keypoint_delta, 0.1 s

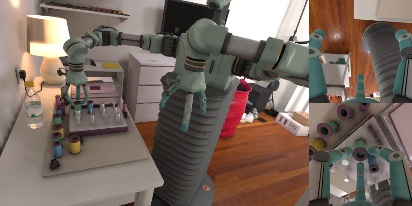R -308 430 788, -1 100 -1, 73 2 69, 38, tips 0 -28 146, 24 13 146, -23 13 146. L 135 285 523, 0 100 0, -82 0 57, 142, tips 0 82 147, 71 -41 147, -71 -41 147. Base. Camera 553, 6 45 89, 99 -14 0

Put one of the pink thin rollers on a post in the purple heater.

R479479507497499497504499503t500499500i501502500m498502500 L500500500500500500500500500 B500500500
